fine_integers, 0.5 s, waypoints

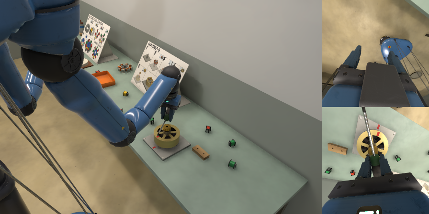R 550 -148 158, 2 7 -100, -30 95 7, 27. L 354 449 151, 3 -2 -100, 0 -100 2, 80. Base. Camera -134 -668 836, 63 51 -59, 64 -77 1
55012,-14832,15769,-4757,30758,1093,2698,35402,44872,15115,31238,-23,471,8004,0,0,0

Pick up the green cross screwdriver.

56026,-10080,18986,-14541,24447,4296,0,45105,37246,16913,29567,-318,2684,6600,6,17,1
